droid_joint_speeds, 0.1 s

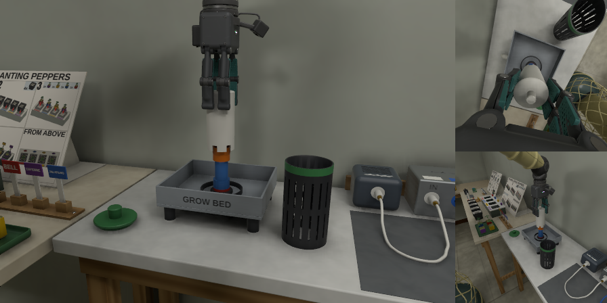R joints 129 0 36 77 -31 -62 105, 835 75 1027, 0 0 -100, -90 -44 0, 51. Torso joints 606. Camera 353 -342 1099, 74 62 -27, 64 -77 0

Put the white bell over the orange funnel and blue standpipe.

[-0.16, 0.03, 0.03, 0.03, -0.16, 0.12, 0.09, 0.63, -0.009]
